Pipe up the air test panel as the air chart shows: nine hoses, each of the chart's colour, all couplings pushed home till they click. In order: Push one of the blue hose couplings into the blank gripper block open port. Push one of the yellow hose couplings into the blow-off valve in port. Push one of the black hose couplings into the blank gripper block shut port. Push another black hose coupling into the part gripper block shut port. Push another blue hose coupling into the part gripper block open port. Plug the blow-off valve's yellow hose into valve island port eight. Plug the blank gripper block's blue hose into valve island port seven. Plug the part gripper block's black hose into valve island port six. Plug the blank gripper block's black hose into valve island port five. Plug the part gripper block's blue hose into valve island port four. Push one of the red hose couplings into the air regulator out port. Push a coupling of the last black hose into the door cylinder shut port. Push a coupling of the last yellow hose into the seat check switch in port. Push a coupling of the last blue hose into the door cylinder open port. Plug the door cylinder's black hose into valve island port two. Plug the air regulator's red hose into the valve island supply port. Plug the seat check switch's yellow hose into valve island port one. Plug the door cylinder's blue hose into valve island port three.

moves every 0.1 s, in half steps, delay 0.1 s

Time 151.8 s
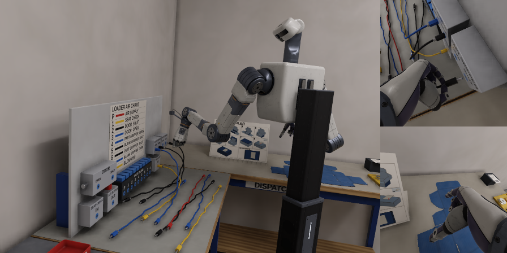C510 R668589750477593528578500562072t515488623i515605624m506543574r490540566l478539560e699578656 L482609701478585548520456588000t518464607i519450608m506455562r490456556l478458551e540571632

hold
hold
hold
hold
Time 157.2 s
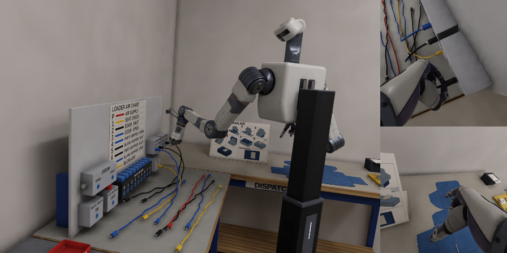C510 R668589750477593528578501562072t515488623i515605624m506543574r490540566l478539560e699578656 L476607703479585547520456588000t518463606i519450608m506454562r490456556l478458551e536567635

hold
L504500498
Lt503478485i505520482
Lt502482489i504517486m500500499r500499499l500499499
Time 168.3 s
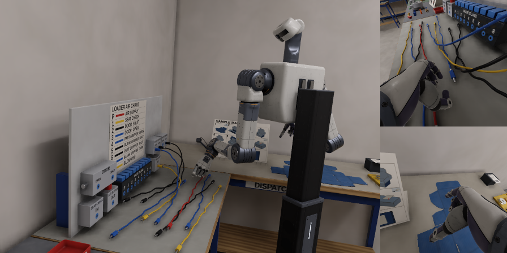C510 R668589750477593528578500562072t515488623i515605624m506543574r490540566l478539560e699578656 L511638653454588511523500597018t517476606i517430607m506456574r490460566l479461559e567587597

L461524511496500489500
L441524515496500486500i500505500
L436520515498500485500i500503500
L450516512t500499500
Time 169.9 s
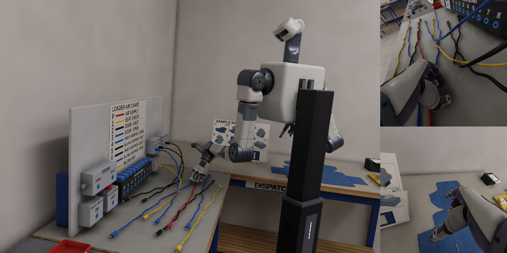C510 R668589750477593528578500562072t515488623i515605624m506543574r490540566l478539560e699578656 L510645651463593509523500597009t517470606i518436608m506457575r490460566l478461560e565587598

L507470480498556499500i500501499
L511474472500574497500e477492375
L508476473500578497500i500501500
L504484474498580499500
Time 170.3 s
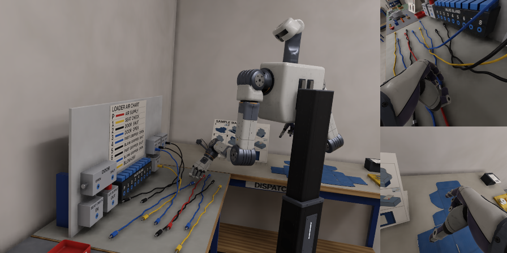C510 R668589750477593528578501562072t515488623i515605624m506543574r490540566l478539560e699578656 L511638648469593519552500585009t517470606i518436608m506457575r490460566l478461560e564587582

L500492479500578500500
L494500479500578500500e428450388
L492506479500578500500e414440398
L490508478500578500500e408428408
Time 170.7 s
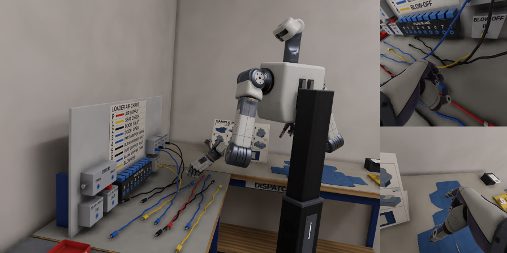C510 R668589750477593528578500562072t515488623i515605624m506543574r490540566l478539560e699578656 L512636644483593532589500545009t517470606i518436608m506457574r490460566l478461560e553579558

L490510475501578498500e404420421
L490510478501578498500e401412437
L490510481501574498500e404414455
L489506485500560500500
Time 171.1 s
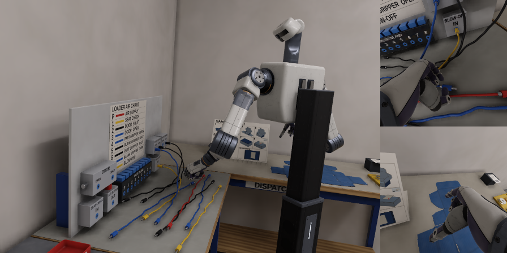C510 R668589750477593528578500562072t515488623i515605624m506543574r490540566l478539560e699578656 L511638640502594535600500493009t517470606i518436608m506457574r490460566l478461560e534564543

L491504489500542500500
L494502495501524498500
hold
hold
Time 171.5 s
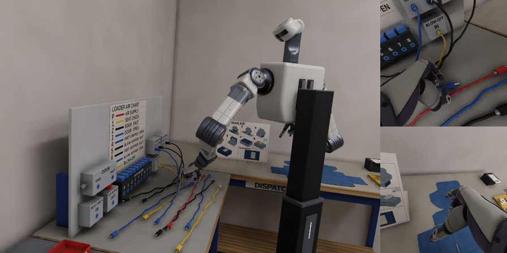C510 R667589750477593528578500562072t515488623i515605624m506543574r490540566l478539560e699578656 L510639637514593533592500461009t517470606i518436608m506457574r490460566l478461560e522553539

hold
hold
hold
L500500500
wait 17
L494508500499508502500
L490516499499518502500
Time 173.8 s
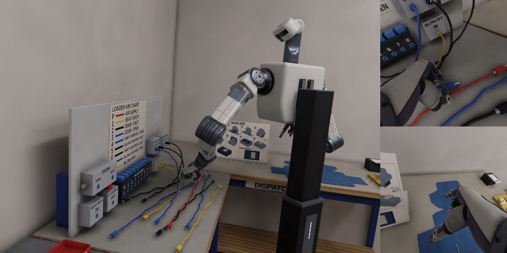C510 R668589750477593528578500562072t515488623i515605624m506543574r490540566l478539560e699578656 L510639637514593533592500460009t517470606i518436608m506457574r490460566l478461560e521553539

L489524498500522500500
L490528499500520500500
L493530499500512500500
L497526500
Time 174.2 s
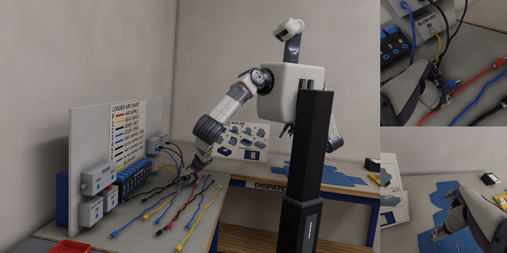C510 R667589750477593528578500562072t515488623i515605624m506543574r490540566l478539560e699578656 L508644637518594530585500448009t517470606i518436608m506457574r490460566l478461560e519553541

L500516500
hold
hold
hold
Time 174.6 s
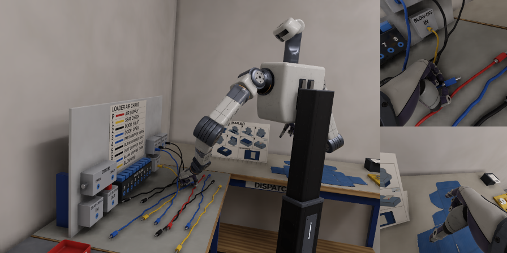C510 R668589750477593528578500562072t515488623i515605624m506543574r490540566l478539560e699578656 L508647637519593530585500447009t518470606i518436608m506457574r490460566l478461560e520554542

hold
hold
Lt500499500
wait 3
Lt500495500i501505500
L500502500
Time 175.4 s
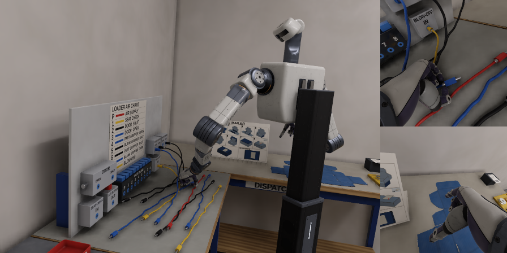C510 R668589750477593528578500562072t515488623i515605624m506543574r490540566l478539560e699578656 L508647637519594530585500447009t518470606i518436608m506457574r490460566l478461560e520554542

Li501505500
L497502500i500505500
L497502500i500505500
Lt499500500i500503500
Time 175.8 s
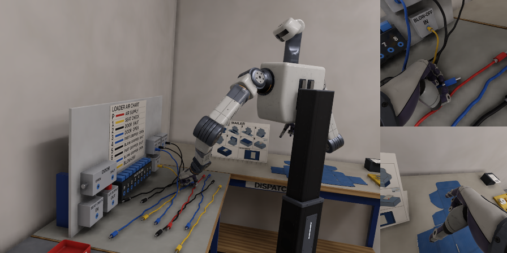C510 R668589750477593528578500562072t515488623i515605624m506543574r490540566l478539560e699578656 L508647637519593530585500447003t518467607i519442608m506457574r490460566l478461560e520554542

Lt500497498i501504498m500500499r500500499l500500499
Lt500495497i501505497m500500498r500500498l501500498
Lt500494497i501505497m500500497r500500497
Lt500494498i501505498m500500497r500500497l501499498
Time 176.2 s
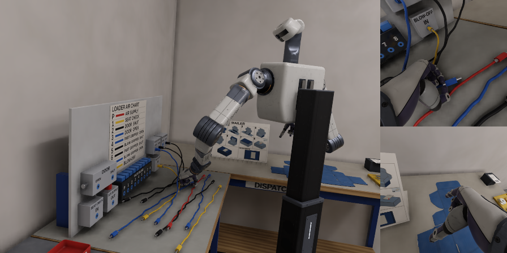C510 R668589750477593528578500562072t515488623i515605624m506543574r490540566l478539560e699578656 L508647637519594530585500448000t518465606i519446607m506457573r490460565l479461559e520554542

Lt500494498i501505498m500500497r500500497l500500498
Lt500493497i501506497m500500497r500500497l500500498
L500498500t500493497i501506497m500500497l500500498
L500492500t500492496i501507497m500500497r500499498l500499498
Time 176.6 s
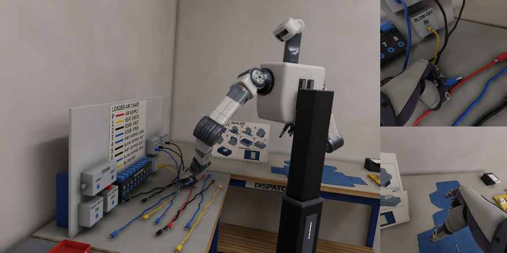C510 R668589750477593528578500562072t515488623i515605624m506543574r490540566l478539560e699578656 L508647637518594530585500448000t518463606i519448607m506457569r490460561l479461556e520554542

L500484500t500491496i501507496r500499498l500499498
L500476500t501490495i502508495m500499498l500499498
L500468500t501489495i502509495m500499498r500499498l500499498
L500458500t501489494m500499498e476468494
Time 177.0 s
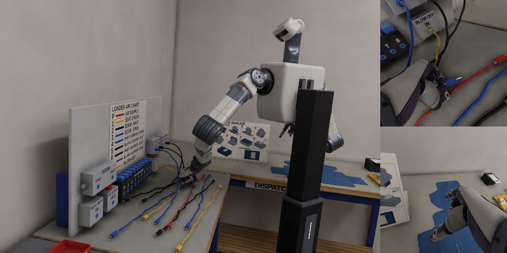C510 R668589750477593528578500562072t515488623i515605624m506543574r490540566l478539560e699578656 L508643637518594530585500448000t518463606i519448607m507456566r490459559l478459553e518551540

L502452501t501488494i502510494m500499498r499499498l500499499e473464495
L502466501t501488493i502511493l500499499
Lm500500499r500499498
Lm500500499l500500499
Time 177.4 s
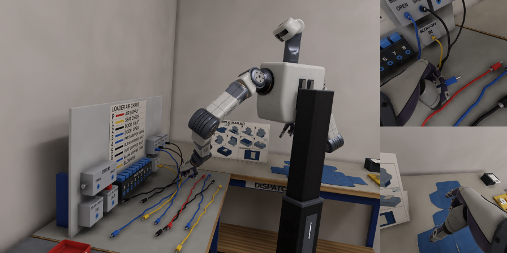C510 R668589750477593528578500562072t515488623i515605624m506543574r490540566l478539560e699578656 L508636637518594530585500448000t518462606i520448607m507455564r490458557l478458552e514546540

Lr500499499
hold
hold
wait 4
L504478520500492500500
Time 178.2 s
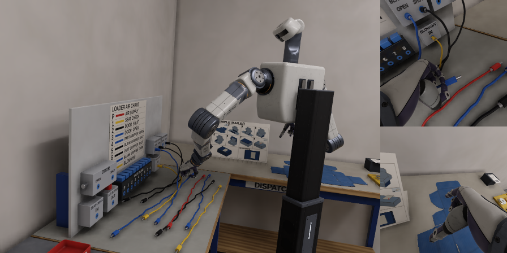C510 R668589750477593528578500562072t515488623i515605624m506543574r490540566l478539560e699578656 L508636637518593530585500448000t519462606i520448607m507455563r490457556l478458551e514546540

L510456543500482500500
L519442578500468500500t501487493i502512493
L528442602500456500500t501488493i502511493e541596565
L531440616498446499500t501486492i502513492e560622598
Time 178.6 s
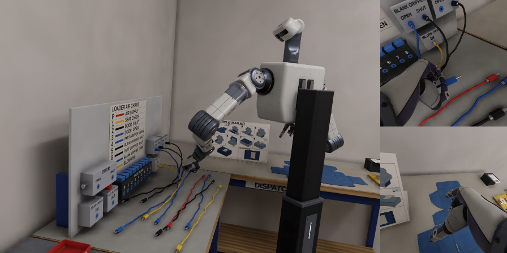C510 R667589750477593528578500562072t515488623i515605624m506543574r490540566l478539560e699578656 L510629644515593532591500458000t518462606i520449607m507455563r490457556l478458551e516551543

L523440613500438497500t502483489i504515489e570624626
L506444596500432494500t502481487i504517487e570604636
L491446577499430492500t503478485i505519485e560578638
L479448564501430490500i505520485
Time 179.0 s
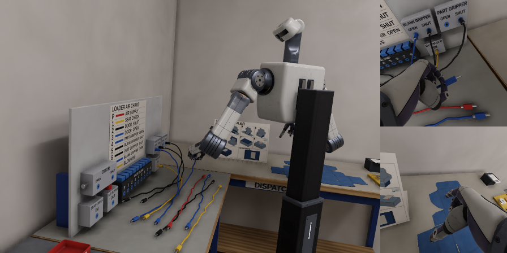C510 R668589750478593528578500562072t515488623i515605624m506543574r490540566l478539560e699578656 L514617666503593536600498498000t518462606i519449607m507455563r490457556l478458551e529574565

L472450556504430490500t503478484i505520484
L469452553505428488500t503479486i505519486
L466458547505430488500t503477483i505521483e528508629
L457470542508430485500t503476483e520496614
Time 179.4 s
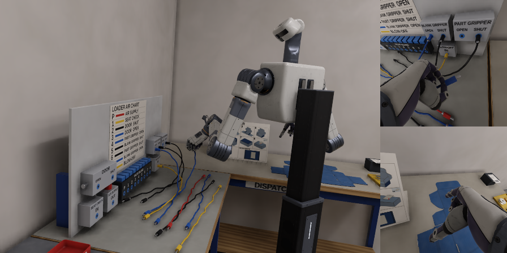C510 R667589750478593528578500562072t515488623i515605624m506543574r490540566l478539560e699578656 L509607678492593537589490544000t518462606i519449607m507455563r490457556l478458551e538582591

L448486532513432482500t503477484i505520484e516490594
L439502521519434482500t503479486i504519486e513488573
L433514513523436483500t503479485i504519485
L423520509526438483500t504476483i505521483
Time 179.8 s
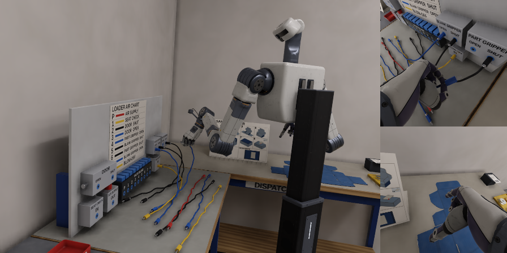C510 R668589750477593528578500562072t515488623i515605624m506543574r490540566l478539560e699578656 L499603685486591539557475578000t518461606i519449607m507455563r490457556l478458551e542581611

L417524512527442484500t504475482i505522482
L428522512518462492500
L447518509510482498500
L470510503i505522481
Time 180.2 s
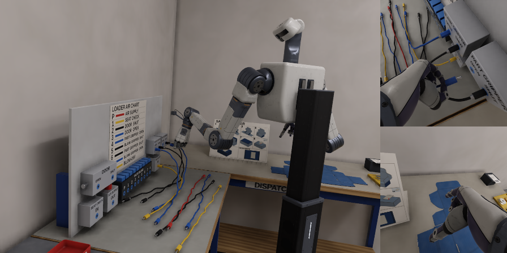C510 R668589750477593528578500562072t515488623i515605624m506543574r490540566l478539560e699578656 L483608688479586547522457588000t518461606i519449607m507455563r490457556l478458551e542577621

hold
Lt504477483i505521483
Lt503481487i504518487m500500499r500499499l500500499
Lt502485490i503514490m500499498r500499498l500499498
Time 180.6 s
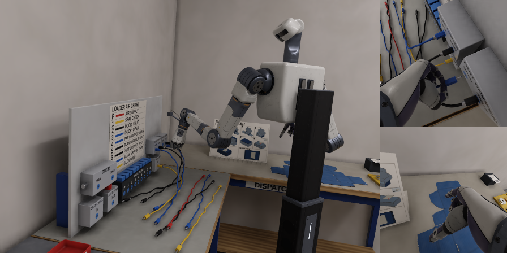C510 R668589750477593528578500562072t515488623i515605624m506543574r490540566l478539560e699578656 L479609688478585548520456587000t518461606i519449607m507455563r490457556l478458551e540576621

Lt502488493i503512493l500499499
Lr499500500l501500500
Lt502486492i503512492m500501501r500500501
Li503513491
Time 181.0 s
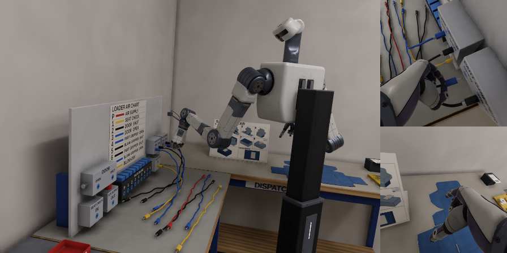C510 R667589750477593528578500562072t515488623i515605624m506543574r490540566l478539560e699578656 L479609688477585548521456587000t517462607i519449608m507454561r490456554l478457550e540576621

Ll500500501
Lt502487492i503512492
hold
hold
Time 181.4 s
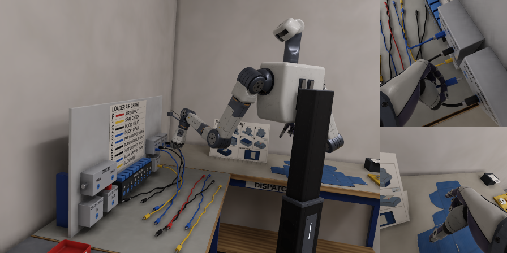C510 R668589750477593528578500562072t515488623i515605624m506543574r490540566l478539560e699578656 L479609688477585548521456587000t517462607i519449608m507455562r490457555l478458551e540576621

Lt502486492
Li503513491
Lt502485491
hold
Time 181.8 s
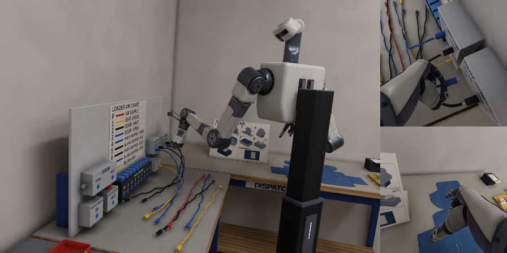C510 R668589750477593528578500562072t515488623i515605624m506543574r490540566l478539560e699578656 L479609688477585548521456587000t517462607i519449608m507455562r490456556l478458551e540576621

Lt502484490i503514490
hold
Lt502483490i503515490
Lt502483489i503515489
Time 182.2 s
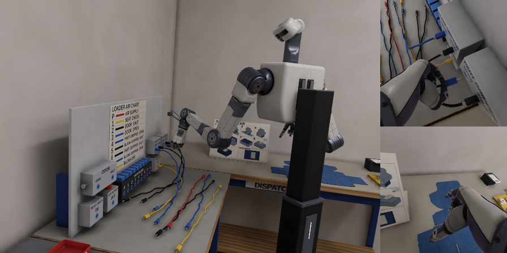C510 R668589750477593528578500562072t515488623i515605624m506543574r490540566l478539560e699578656 L479609688477585548521456587000t517462607i519449608m507455562r490456556l478458551e540576621

Li503516489
hold
hold
Lt502484490i503514490
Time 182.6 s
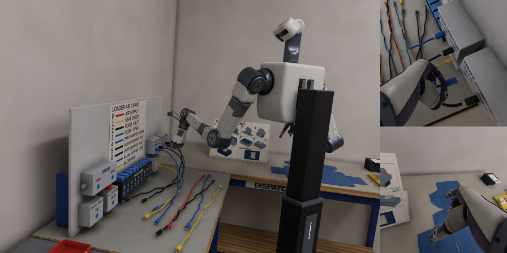C510 R668589750477593528578500562072t515488623i515605624m506543574r490540566l478539560e699578656 L479609688477585548521456587000t517462607i519449608m507455562r490456556l478458551e540576621

Lt502487492i502512492
hold
hold
hold
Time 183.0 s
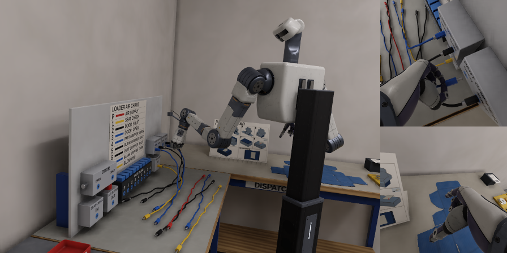C510 R668589750477593528578500562072t515488623i515605624m506543574r490540566l478539560e699578656 L479609688477585548521456587000t518462607i520449608m507455562r490456556l478458551e540576621

hold
hold
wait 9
L496498499
L491498495
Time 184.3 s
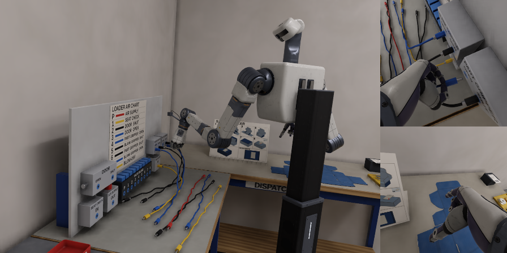C510 R668589750477593528578500562072t515488623i515605624m506543574r490540566l478539560e699578656 L479609688477585548521456587000t518462607i520449608m507455562r490456556l478458551e540576621

L490498496
L490500499
L490500502
L490500502
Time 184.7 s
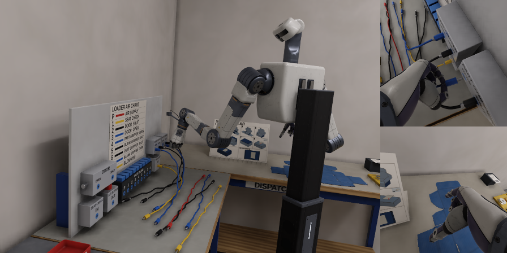C510 R668589750477593528578500562072t515488623i515605624m506543574r490540566l478539560e699578656 L478609688477585548521456587000t518462607i520449608m507455562r490456556l478458551e539576622

L492498503
L492498503
L492496503
L492494503
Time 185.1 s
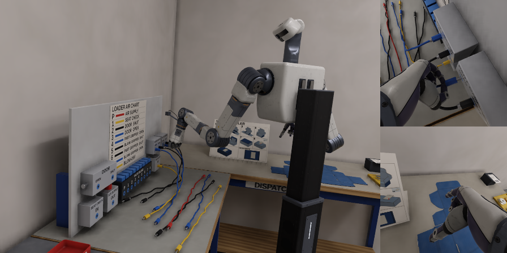C510 R668589750477593528578500562072t515488623i515605624m506543574r490540566l478539560e699578656 L476608688477585548521456587000t518462607i520449608m507455562r490456556l478458551e538575622

Lt502486491i502513491
Lt502483489i503515489
Lt503481487i504517487
Lt503479485i504519485
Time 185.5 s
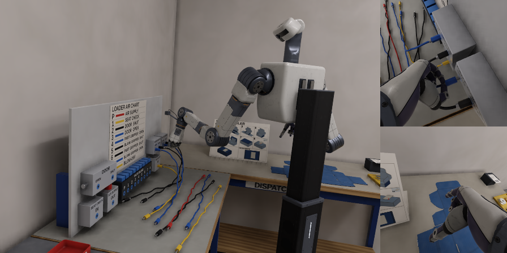C510 R668589750477593528578500562072t515488623i515605624m506543574r490540566l478539560e699578656 L476608689478585548521456587000t517462607i520449608m507455562r490456556l478458551e538575623

Lt504477483i505521483
Lt504475481i505522481
hold
Li505522481
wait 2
L492496503
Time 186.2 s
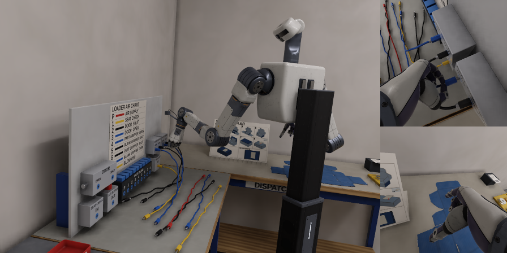C510 R668589750477593528578500562072t515488623i515605624m506543574r490540566l478539560e699578656 L476608689477585548521456587000t517461606i519449607m507455562r490456556l478458551e538575623

L488494505
L479494506
L475498504
L472498505
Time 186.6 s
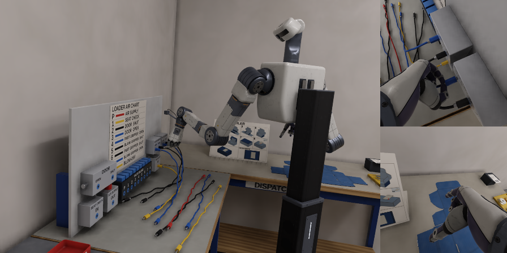C510 R668589750477593528578500562072t515488623i515605624m506543574r490540566l478539560e699578656 L474607690478585548521456588000t517461606i519449607m507455562r490456556l478458551e537574624

L473500506
hold
L479498506
L490500502
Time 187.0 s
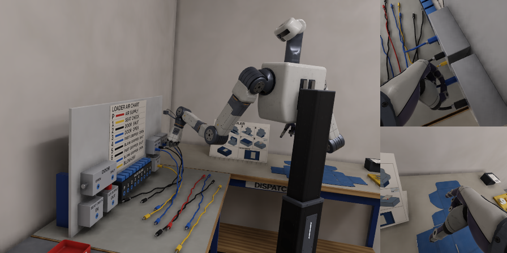C510 R669589750477593528578501562072t515488623i515605624m506543574r490540566l478539560e699578656 L473607690478585548521456588000t517461606i519449607m507455562r490456556l478458551e536573625

L500500500e501504493
L503500500e500502494
hold
hold
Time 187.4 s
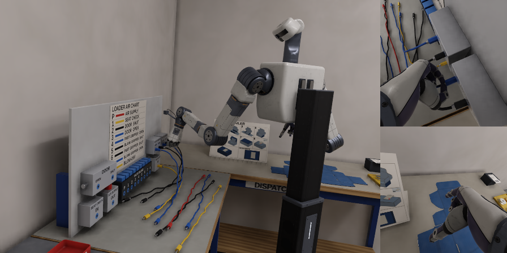C510 R667589750477593528578500562072t515488623i515605624m506543574r490540566l478539560e699578656 L473607690477585548521456588000t517461606i519449607m507455562r490456556l478458551e536574623

Lt504477483i505521483
Lt503480487i504518487m500499499l500500499
Lt502484490i503514490r499499498
Lt502487493i503512493r499500499
